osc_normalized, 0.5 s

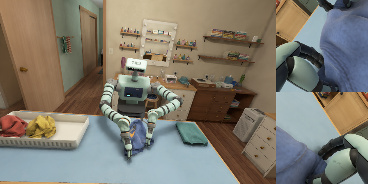R 739 -43 816, 0 0 -100, 97 26 0, 44, tips 13 11 104, 18 68 105, 4 68 105. L 639 98 815, 0 0 -100, -98 17 0, 43, tips 12 -11 105, 18 -67 105, 4 -67 105. Base. Camera 1306 -98 1514, -91 11 -41, 7 99 11

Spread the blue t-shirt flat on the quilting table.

[-0.004, -0.003, -0.023, 0.000, 0.000, 0.000, -0.08, 0.000, 0.000, 0.000, 0.000, 0.000, 0.000, 0.000, 0.000, 0.000, -0.003, 0.000, -0.024, 0.000, 0.000, 0.000, -0.07, 0.003, 0.003, -0.007, 0.000, 0.000, 0.000, 0.000, 0.000, 0.000, 0.000, 0.000, 0.000]
